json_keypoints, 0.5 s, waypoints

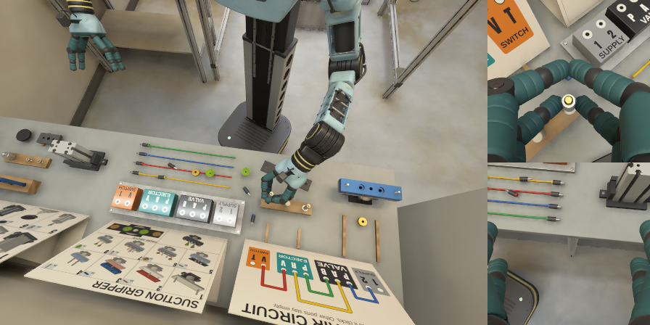R 447 -301 286, 58 34 -74, 50 -87 0, 112, tips 19 -66 131, 19 66 131, -19 66 131, -19 -66 131. L 484 347 177, 68 -21 -71, -29 -96 0, 0, tips 19 6 129, 19 -6 128, -19 -12 130, -19 13 130. Base. Camera 616 373 803, -26 -22 -94, -55 84 -4
{"right": {"points": [377.1, -341.8, 375.0, 413.9, -244.3, 286.3, 479.8, -358.3, 286.1], "thumb": [18.6, -66.0, 131.1], "index": [18.6, 65.9, 131.1], "middle": [-18.6, 65.9, 131.1], "ring": [-18.6, -65.9, 131.1]}, "left": {"points": [403.3, 372.3, 262.1, 481.5, 337.9, 177.3, 487.4, 357.0, 177.3], "thumb": [18.6, 6.4, 128.7], "index": [18.6, -6.4, 128.1], "middle": [-18.6, -12.1, 130.5], "ring": [-18.6, 12.6, 130.5]}, "base": [0.0, 0.0, 0.000]}

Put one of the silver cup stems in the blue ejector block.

{"right": {"points": [375.7, -341.1, 375.7, 412.5, -243.7, 286.9, 478.5, -357.7, 286.8], "thumb": [18.6, -65.8, 131.2], "index": [18.6, 65.7, 131.2], "middle": [-18.6, 65.7, 131.2], "ring": [-18.6, -65.7, 131.2]}, "left": {"points": [402.7, 372.6, 263.6, 480.5, 338.1, 178.3, 486.5, 357.6, 178.3], "thumb": [18.6, 3.9, 127.5], "index": [18.6, -1.4, 126.1], "middle": [-18.6, -0.1, 125.5], "ring": [-18.6, 0.7, 125.4]}, "base": [30.1, -33.4, 0.129]}
